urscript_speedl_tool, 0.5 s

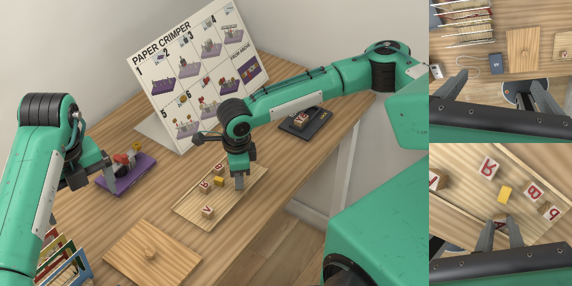R -1 979 871, 0 100 0, -10 0 100, 23. L -289 717 602, 0 100 0, 82 0 57, 110. Camera 1013, -4 70 72, 100 6 0

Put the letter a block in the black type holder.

speedl(in_tool([0.000, 0.000, -0.018, 0.00, 0.00, 0.00]), a=5) # right
rq_move(210) # right
speedl(in_tool([0.000, 0.000, 0.000, 0.00, 0.00, 0.00]), a=5) # left
rq_move(0) # left
